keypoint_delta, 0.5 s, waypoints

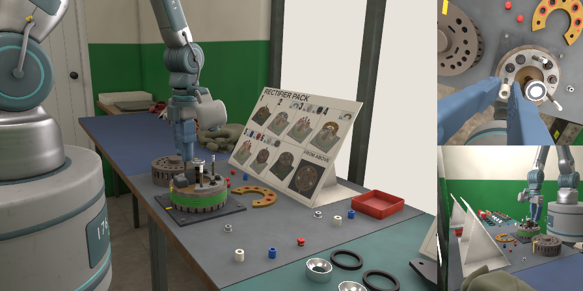R -83 274 869, 1 100 -2, 52 -2 -86, 16. Camera 399, 0 27 96, 100 0 0

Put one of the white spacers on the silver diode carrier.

R501512500501500495495500505
